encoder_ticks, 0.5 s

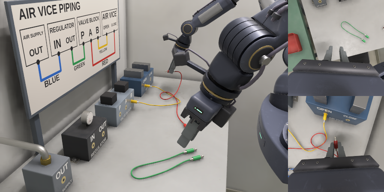R joints 14 35 -3 89 -20 33 -25, 571 -359 113, 34 0 -94, 31 -94 11, 11. L joints 40 -3 6 115 4 43 -58, 371 393 220, 37 -12 -92, -31 -95 0, 23. Torso joints 539. Base. Camera 314 859 515, 28 -87 -40, -95 -31 1
2212,2444,2013,3059,1822,2419,1764,11,2503,2014,2115,3356,2092,2536,1384,23,539,0,0,2048

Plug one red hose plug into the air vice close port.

2161,2617,1903,2888,1825,2405,1969,0,2503,2014,2115,3357,2092,2536,1383,23,539,0,0,2048
